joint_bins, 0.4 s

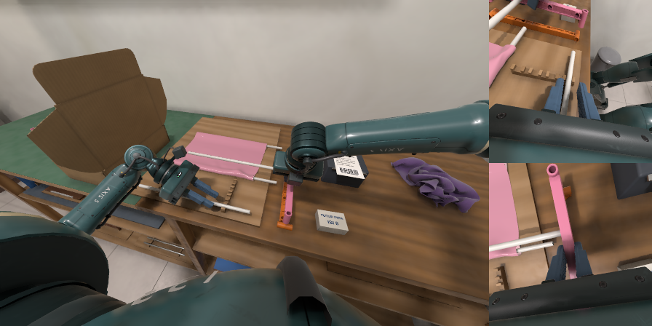R joints 107 18 -111 109 -105 71 94, 468 -27 69, 42 0 -91, 0 -100 0, 15. L joints 3 45 0 118 -77 85 -60, 350 183 50, 0 -85 -52, -100 0 0, 24. Torso joints 257. Base. Head 15 42. Camera 110 22 431, 72 19 -67, 26 -97 0

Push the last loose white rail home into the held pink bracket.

128 128 128 128 128 128 128 0 126 123 120 123 120 124 120 55 128 128 128 128 128 128
